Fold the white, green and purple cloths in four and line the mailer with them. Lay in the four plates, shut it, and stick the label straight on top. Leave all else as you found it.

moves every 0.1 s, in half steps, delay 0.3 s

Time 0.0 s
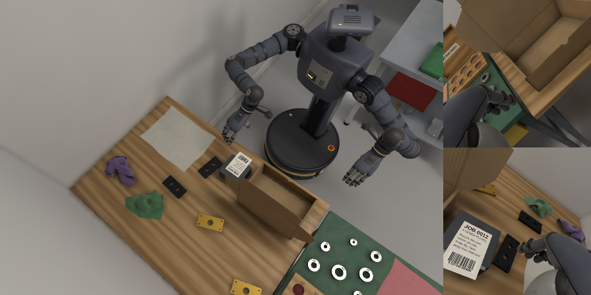C564 R503799413500600500426500432096t515488623i521606624m504606625r487607622l472604602e498782500 L626801368500600500574500567096t515512623i521394624m504394625r487393622l472396602e697811399

hold
R500496500 L500496500
R500486500e500486500 L500484500e500486500
R500470500e500470500 L500470500e500470500
R502456501e500458500 L500458500e500458500
R500448503e501452498 L502448501e501450496
R500448500e501454498 L502448501e501450496
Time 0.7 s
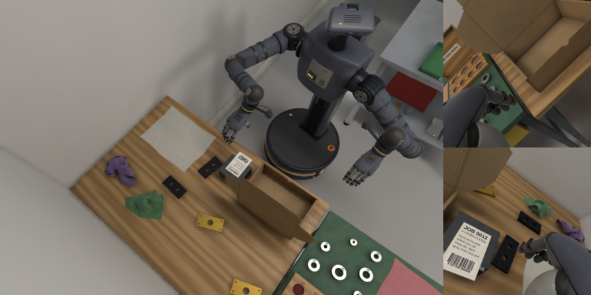C564 R503795412500600500426500432096t515488623i521606624m504606625r487607622l472604602e498779500 L626798368500600500574500567096t515512623i521394624m504394625r487393622l472396602e697807399

R500456500e500458500 L499456502e500456497
R500460500e500460500 L500460500e500460500
R500460500e500460500 L500460500e500460500
R500460500e500460500 L500462500e500462500
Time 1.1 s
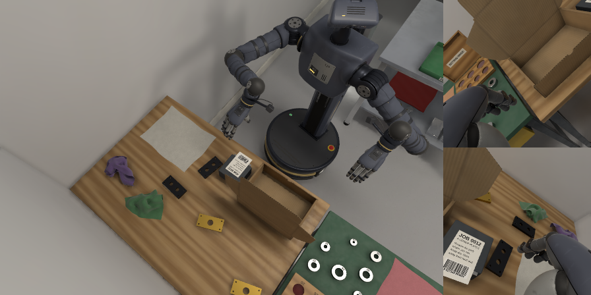C564 R503785413500600500426500432096t515488623i521606624m504606625r487607622l472604602e498769500 L626787368500600500574500567096t515512623i521394624m504394625r487393622l472396602e697797398

R500464500e500464500 L500466500e499466502
R500466500e500464500 L500464500e499464502
R500464500e500462500 L499462502e499462502
R499460502e499460502 L499460502e500460503
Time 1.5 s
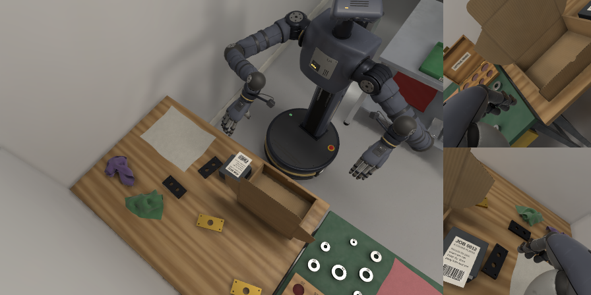C564 R503776413500600500426500433096t515488623i521606624m504606625r487607622l472604602e498761500 L626779368500600500574500567096t515512623i521394624m504394625r487393622l472396602e697789398

R499466502e500462503 L500466500e500466506
R500478500e499474502 L500478500e500478506
hold
R500500500
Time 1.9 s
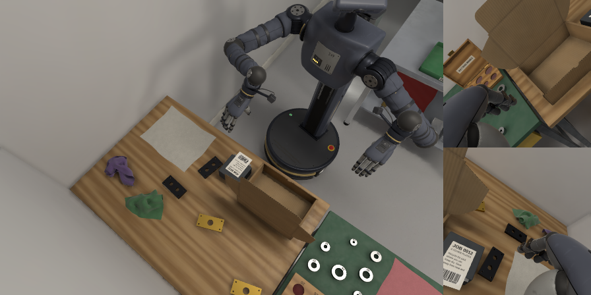C564 R503768413500600500426500432096t515488623i521606624m504606625r487607622l472604602e498752500 L626771368500600500574500567096t515512623i521394624m504394625r487393622l472396602e697781398

hold
hold
L502498501
hold
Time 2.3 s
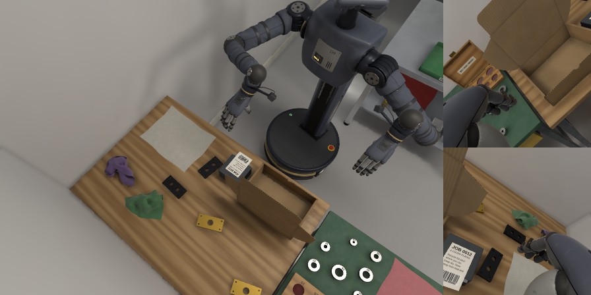C564 R503768412500600500426500432096t515488623i521606624m504606625r487607622l472604602e498751500 L626770368500600500574500567096t515512623i521394624m504394625r487393622l472396602e697780399

Le487512497
Le475522492
Rt500501500i500499500m500498500r500498500l500499501 Lt500499500i500501500m500502500r500502500l500501501e472522492
R499502502t500510501i500490501m500490500r500490500l500493504 L493500502t500490501i500510501m500510500r500510500l500507504
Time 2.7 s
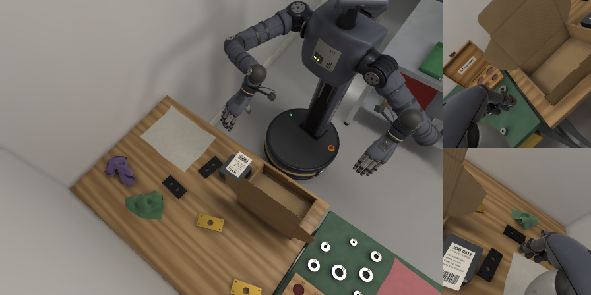C564 R503768413500600500426500432096t515488623i521606624m504606625r487607622l472604602e498751500 L626770368500600500574500567096t515512623i521394624m504394625r487393622l472396602e696781399

R497504503500498500500t500512501i500487501m500488500r500488500l500492504 L485502506t500488501i500513501m500512500r500512500l500508504
R492510504500494500500t500514501i500487501m500488500r500488500l501492504 L470508511500498500500t500486501i500513501m500512500r500512500l501508504e506482492
R483516504500490500500t500513500i500488500m500488500r500488500l501492503 L452514517500496500500t500487500i500512500m500512500r500512500l501508503
R479520506500488500500t500512500i500489500m500488500r500488500l500492503 L442516522500496500500t500488500i500511500m500512500r500512500l500508503
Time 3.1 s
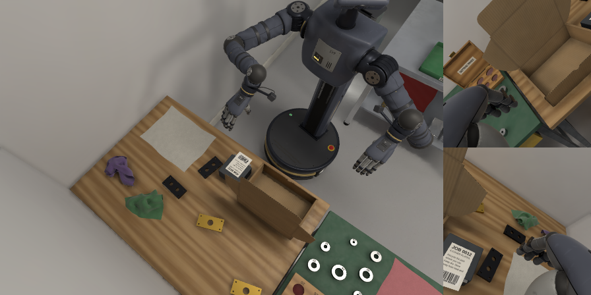C564 R503768413500600500427500432085t515497624i521596625m504597625r488597622l472598606e498751501 L625770368500600500574500567085t515503624i521404625m504403625r488402622l472402606e692783397

R479520506500488500500t500512500i500490500m500488500r500488500l500490502 L438516524500496500500t500488500i500510500m500512500r500512500l500510502
R481518504500490500500t500511500i500489500m500488500r500488500l500486501 L438518527499496502500t500489500i500511500m500512500r500512500l500514501
R482518506498490499500t500510500i500495500m500490500r500494500l500489500 L440518528499496502500t500490500i500505500m500510500r500510500l500511500
R482520506498488499500t500502500i500494500m500495500r500495500l500492499 L438518527500496503500t500498500i500506500m500505500r500505500l500508499e482450469
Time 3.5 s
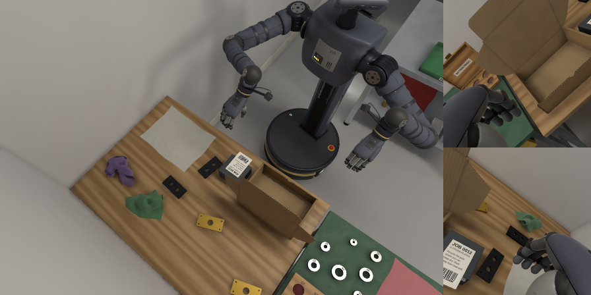C564 R499772414500600500432500426055t515512624i521581626m504582625r488582622l472587609e496754504 L613774373501600500572499570055t515488624i521419626m504418625r488418622l472413609e693776393

R479522506500488500500t500502500m500497500r500497500l500497500 L438516524502496501500t500498500m500503500r500503500l500503500e464468465
R479522503500488500500t500504499i500496499r500497500 L437516522502496501500t500496499i500504499r500501500e439506464
R479520503500488500500t500500499i500499500r500499500 L435518521500494503500t499500500i500501500
R482520503500488500500t500501500 L435520524t500499500
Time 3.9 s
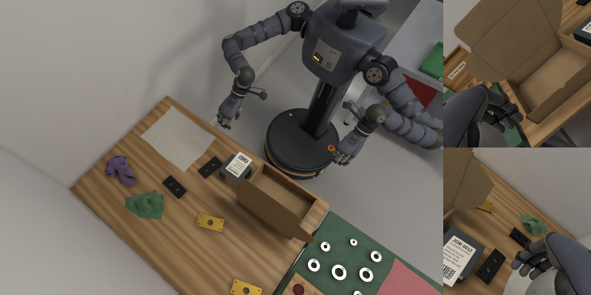C564 R495776415500600500439500421038t515519625i521573626m504573625r488574622l472575609e495757509 L601778378501600500570499572039t515481625i521427626m504427625r488427622l472425609e689766387

R482520506500488500500 L437518525500496500500e417524477
R481520507499488502500 L437518525500496500500e426508479
R481518507499490502500 L435518524499496502500e430504483
R481520507500490500500 L437518525499496502500e429506488
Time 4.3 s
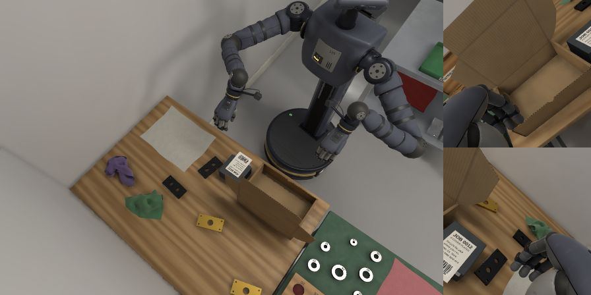C564 R491781416500600500446500416036t515521624i521572626m504572625r488573622l472575610e494759512 L587782383500600501567500574036t515479624i521428626m504428625r488427622l472425610e671773381

R482520506500488500500 L438518524500496500500e428498489
R482520506498488499500 L438518524500496500500e431496492
R481520504498488499500 L438518524500496500500e436492493
R479522506500488500500 L440518525500496500500e434496497
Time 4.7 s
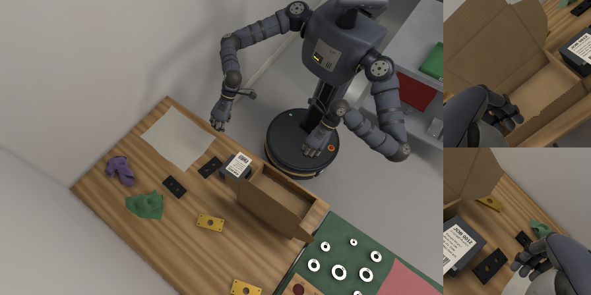C564 R487785417500600500454500411035t515522624i521572626m504572625r488573622l472575610e494762516 L573786389500600500565500576035t515478624i521428626m504428625r488427622l472425610e655774378

R479522506500488500500 L440518525499496502500e434506504
R481520504500490500500 L438518524499496502500
R482520506500490500500 L435518524500496500500
R482520506500488500500 L437518522500496500500
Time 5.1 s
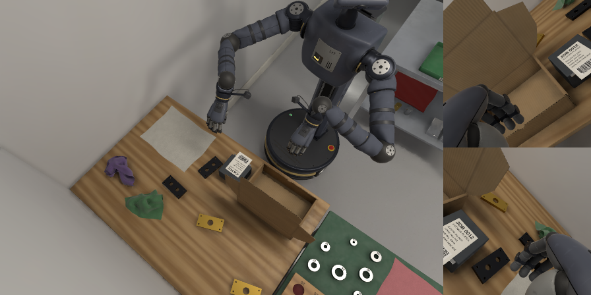C564 R483790418500600500462500408035t515522624i521572626m504572625r488573622l472575610e494764518 L560790394500600500562500578035t515478624i521428626m504428625r488427622l472425610e641773378

R482520506500488500500 L441518521499496502500
R486514504500492500500 L455516517500496503500
R493508502500494500500 L471510512
R497502500 L488504508
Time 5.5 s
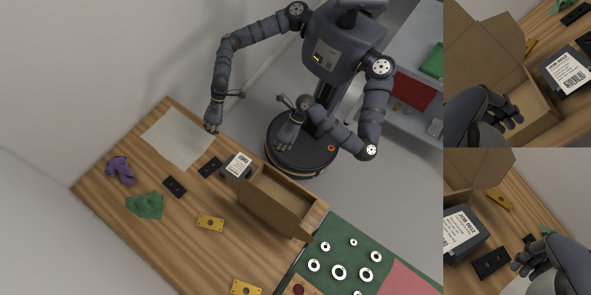C564 R479794419500600500470500405035t515522624i521572626m504572625r488573622l472575610e494765520 L546794399500600500560500580035t515478624i521428626m504428625r488427622l472425610e626776381

L497502503500500500500
hold
hold
hold
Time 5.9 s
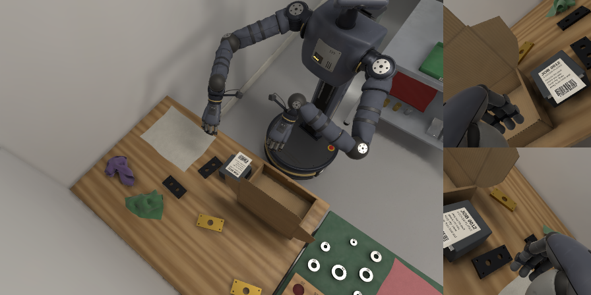C564 R477796420500600500473500404035t515522624i521572626m504572625r488573622l472575610e494766520 L542796401500600500559500581035t515478624i521428626m504428625r488427622l472425610e622777383

B504500497
B513500490
B525500481
B537499473
R491508498 L490504497 B547499466
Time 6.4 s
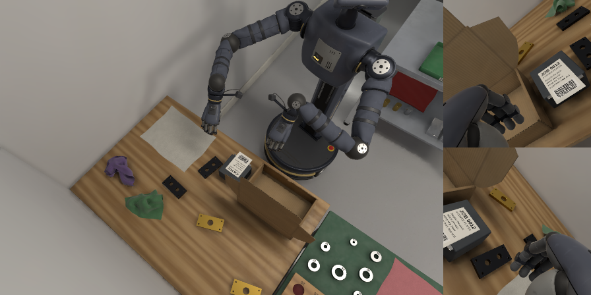C564 R476795420500600500471500404035t515522624i521572626m504572625r488573622l472575610e492766520 L540795401499600500560501580035t515478624i521428626m504428625r488427622l472425610e619777382

B555498461
B560498456
R497500503 B562497454
L499500502 B563497455
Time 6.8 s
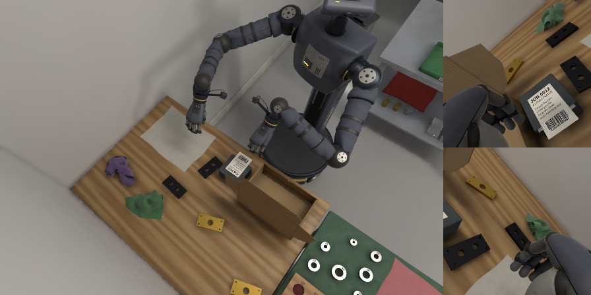C564 R452796422500600500462500407035t515522624i521572626m504572625r488573622l472575610e479766520 L514796396499600500567500574035t515478624i521428626m504428625r488427622l472425610e592777370

B561497457
B556498461
R503498500 B549498465
B541499471
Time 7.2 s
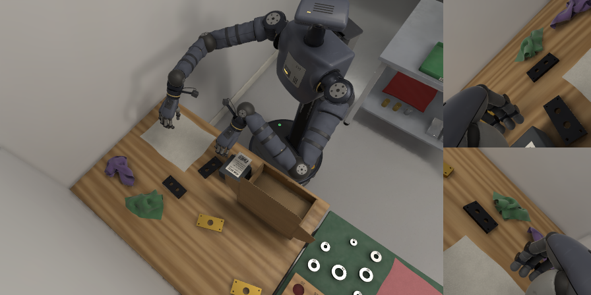C564 R421796430500600500450500413035t515522624i521572626m504572625r488573622l472575610e461766523 L479796396500600500577500564035t515478624i521428626m504428625r488427622l472425610e552777359

B530499479
B518499487
R507496498 L507496501
L508496499
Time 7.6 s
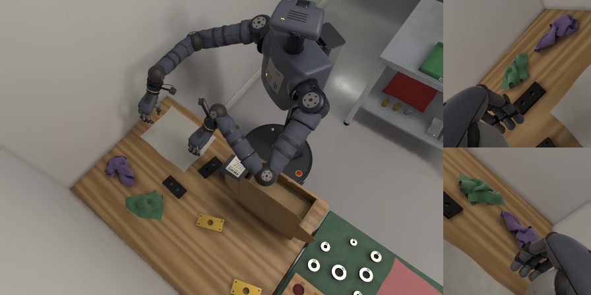C564 R400796437501600500442500418035t515522624i521572626m504572625r488573622l472575610e449766526 L455796397500600500582500557035t515478624i521428626m504428625r488427622l472425610e526777354

hold
hold
hold
hold
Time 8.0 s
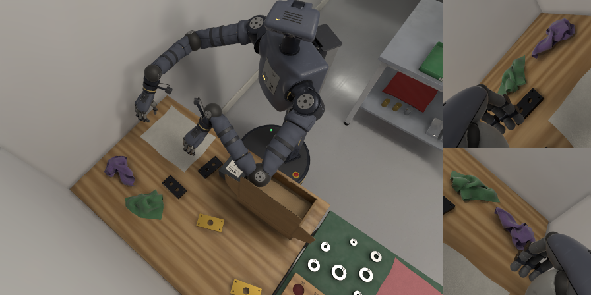C564 R400795437500600500442500419035t515522624i521572626m504572625r488573622l472575610e448766526 L454795397500600500583500556035t515478624i521428626m504428625r488427622l472425610e523777354

hold
hold
hold
hold
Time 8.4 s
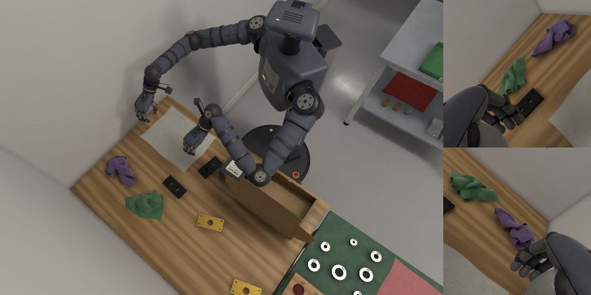C564 R399796437500600500442500419035t515522624i521572626m504572625r488573622l472575610e448766526 L454796398500600500583500556035t515478624i521428626m504428625r488427622l472425610e523777354

R493506499 L490506499
R486514501 L480514499500498500500
R476528501500502500500 L467528496
R465540502 L455538494500496500500
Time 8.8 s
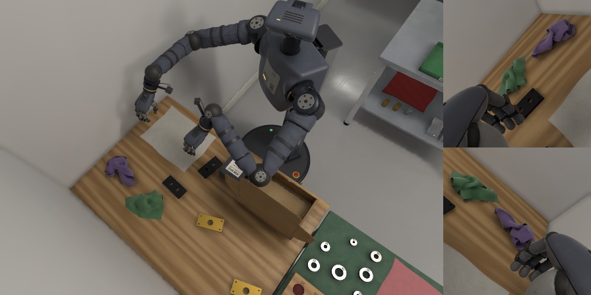C564 R399796437500600500442500419035t515522624i521572626m504572625r488573622l472575610e448766526 L453796398500600500583500556035t515478624i521428626m504428625r488427622l472425610e523777354

R459548499500502500500 L453548494500496500500
R460550501 L455552494500496500500
R465550502499502502500 L461554493
R467550501 L464552496500498500500
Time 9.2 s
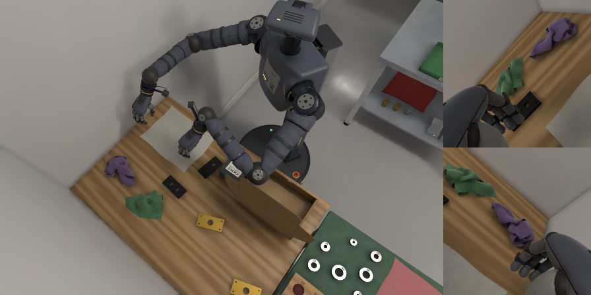C564 R392804438501600500441500419035t515522624i521572626m504572625r488573622l472575610e449768523 L444804397500600500581500558035t515478624i521428626m504428625r488427622l472425610e521779358

R473552501502502501500 L470554498500496500500
R477554499 L474554499e497514513
R483556499500502500500 L480556499e499514510
R490556499 L486556501e502518513
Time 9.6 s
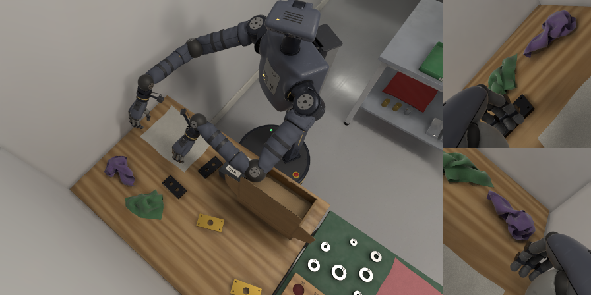C564 R385815438500600500440500420035t515522624i521572626m504572625r488573622l472575610e450772518 L436816396501600501580499560035t515478624i521428626m504428625r488427622l472425610e519783362

R496556499 L492556501e505520512
R499558502 L496556502e507520511
R500560503 L499558502e509522511
R500556500 L499556502e509520511
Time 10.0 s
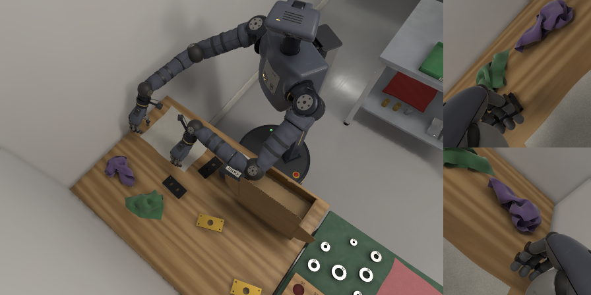C564 R382827438501600500439500421035t515522624i521572626m504572625r488573622l472575610e451776514 L433828396501600500580499560035t515478624i521428626m504428625r488427622l472425610e519787365

R500542500 L500542500
R498526499 L502526501
L502512501
hold
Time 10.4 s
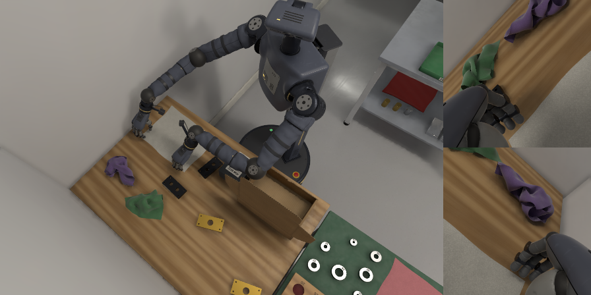C564 R382839438501600500439500421035t515522624i521572626m504572625r488573622l472575610e453780511 L433839396501600500580499560035t515478624i521428626m504428625r488427622l472425610e521791367

hold
R502500501
hold
hold
R500500500
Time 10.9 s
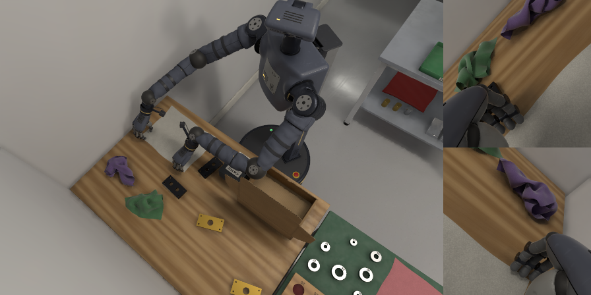C564 R382840438500600500439500421035t515522624i521572626m504572625r488573622l472575610e454780510 L433841396501600500580499560035t515478624i521428626m504428625r488427622l472425610e521791367

R500502500 L501502498
R500504500 L501504498
R500506500 L500506500
R500506500 L500506500
R500506500 L502506501
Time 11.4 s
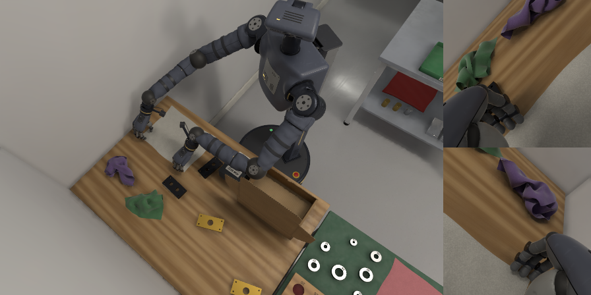C564 R382841438500600500439500421035t515522624i521572626m504572625r488573622l472575610e454780510 L433841396501600500580499560035t515478624i521428626m504428625r488427622l472425610e521791367

R500504500 L500506500
R501504498 L500504500
R501504498 L500504500
R500504500
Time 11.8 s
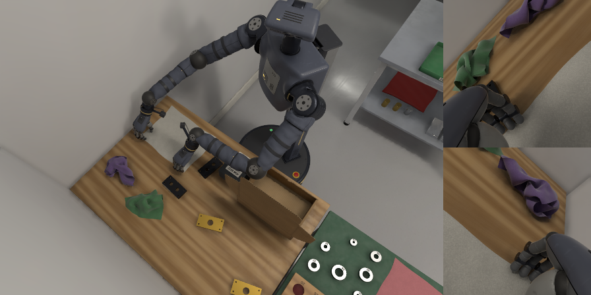C564 R382842438500600500439500421035t515522624i521572626m504572625r488573622l472575610e454781509 L433843396501600500580499561035t515478624i521428626m504428625r488427622l472425610e521792367

hold
hold
hold
R500502500 L502504501
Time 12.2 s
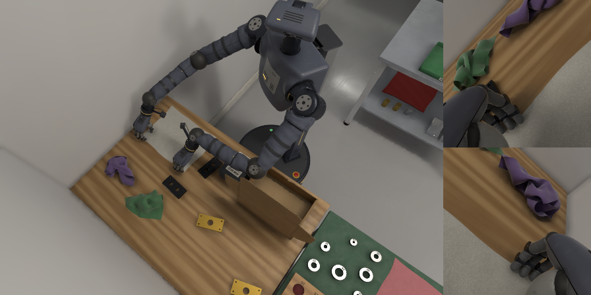C564 R382843438500600500439500421035t515522624i521572626m504572625r488573622l472575610e454781509 L433843396500600500580500561035t515478624i521428626m504428625r488427622l472425610e521792368

R500504500 L502506501i500500499
R500506500i500500499
R500508500
R500508500500500500500 L500506500
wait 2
Rm500501500
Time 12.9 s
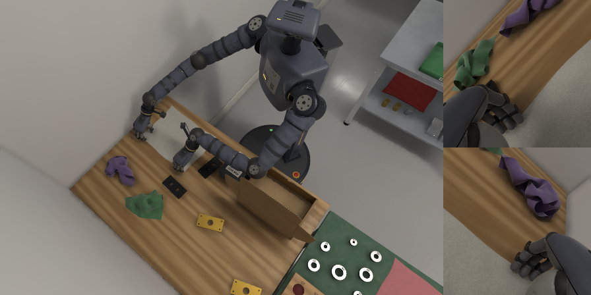C564 R382843438500600500439500421035t515522624i521572625m504571625r488573622l472575610e454781509 L433843396500600500580500560035t515478624i521428625m504428625r488427622l472425610e521792368

L500508500
hold
Li500500501
Ri500500501 Lm500499501
Rt500503500i500498500m500497500r500495500l500497500 Lt500497500i500502500m500503500r500504500l500503500
Rt500504500i500496500m500496500l500496500 Lt500496500i500505500m500505500r500505500l500504500
Ri500495500m500496500r500495500 L500506500t500496500r500505500
Rt500504500m500496500r500495500l500495500 Lt500496500i500504500m500505500r500505500l500505500
Rt500504500i500496500m500496500r500495500l500495500 L500508500t500496500i500505500m500505500r500505500l500505500
Rt500504500i500495500m500496500r500495500l500495500 Lt500496500m500505500r500505500l500505500
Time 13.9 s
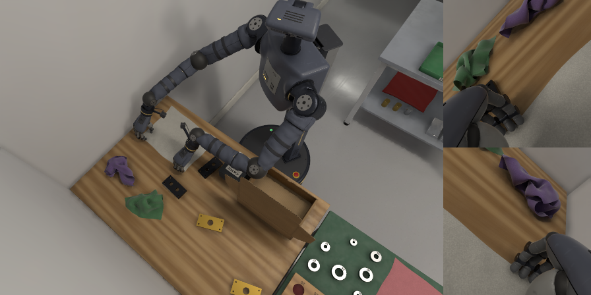C564 R382843438500600500439500421030t515524624i521569625m504568625r488568622l472571610e454781509 L433843396500600500580500561028t515475624i521432625m504432625r488432622l472429610e521792368

Rt500505500m500496500r500495500l500494500 Lt500496500i500505500m500505500r500505500l500506500
Rt500505500i500495500m500496500r500495500l500494500 Lt500496500i500505500m500505500r500505500l500506500
Rt500505500i500495500m500496500r500494500l500494500 Lt500496500i500505500m500505500r500505500l500506500
R499508502t500506500i500495500m500495500r500494500l500493499 Lt500495500i500505500m500505500r500505500l500506499
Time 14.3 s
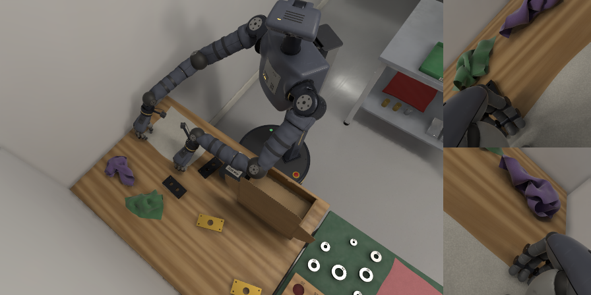C564 R382843438500600500439500421022t515527624i521564625m504564625r488562622l472565610e454781509 L433843396500600500580500561019t515471624i521436625m504438625r488438622l472435610e521792368

Rt500506500i500495500m500495500r500494500l500494499 Lt500495500i500505500m500505500r500505500l500506499
Rt500506500i500495500m500495500r500494500l501494500 Lt500495500i500506500m500505500r500505500l501506500
Rt500507500i500494500m500495500r500494500l501495500 Lt500495500i500506500m500505500r500506500l501505500
Rt500507500i500494500m500495500r500495500l500495500 Lt500495500i500506500m500505500r500506500l500505500
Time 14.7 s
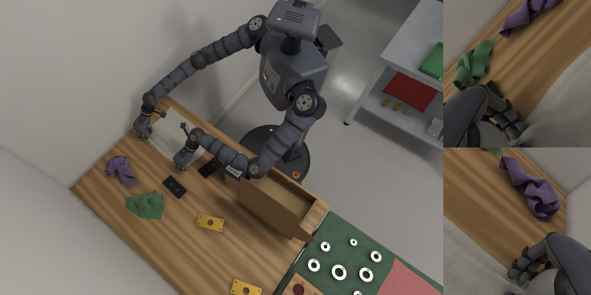C564 R382843438500600500439500421011t515532625i521558626m504558625r488554622l472556609e454781509 L433843396500600500580500561008t515466625i521442626m504445625r488445622l472443609e521792368

Rt501507499i500494499m500495500l500496500 Lt500494500i500506499m500505500r500505500l500504500
Rt501508499i500493498m500495500 Lt500493499i500507498m500505499
Rt501508499m500495500 Lt500494499i500504499m500502499
Rt501507498i499496499m500499499 Lt500490497i499507498m500503498
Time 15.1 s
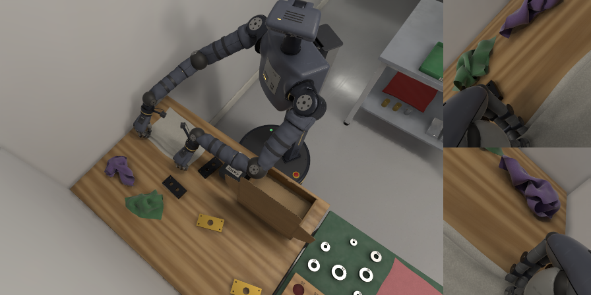C564 R382843438500600500439500421000t514538625i521552626m504552625r487548622l472550609e454781509 L433843396500600500580500561000t515462625i521447626m504450626r487452622l472450609e521792368

Rt501512496i498493498m500498498 Lt501486495i499509497m500504498
Rt501515495i498491497m500497498 Lt501486495i499510497
hold
hold
